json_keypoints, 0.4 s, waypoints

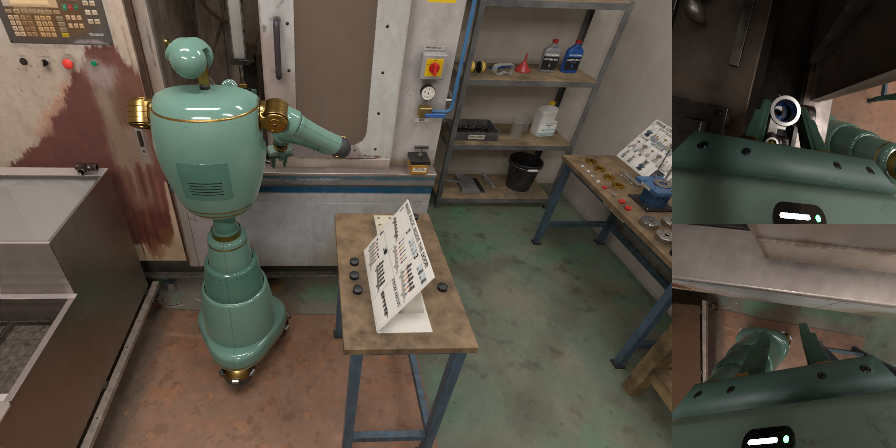R 320 -218 1011, 32 12 -94, 34 -94 0, 42. L 558 -95 1119, 1 -55 -84, -100 -2 0, 37. Base. Camera -1435 -386 1991, 79 -5 -61, -4 -100 3
{"right": {"points": [281.1, -231.7, 1123.8, 308.9, -188.6, 1011.0, 330.3, -246.9, 1011.0]}, "left": {"points": [556.2, -29.2, 1219.7, 529.0, -95.7, 1119.4, 586.0, -94.7, 1119.5]}, "base": [0.0, 0.0, 0.000]}

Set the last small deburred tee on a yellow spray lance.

{"right": {"points": [281.0, -231.6, 1124.6, 308.4, -188.2, 1011.7, 330.2, -246.3, 1011.7]}, "left": {"points": [553.8, -28.8, 1209.4, 545.3, -95.4, 1109.5, 565.7, -94.8, 1109.5]}, "base": [0.1, -0.5, 0.000]}
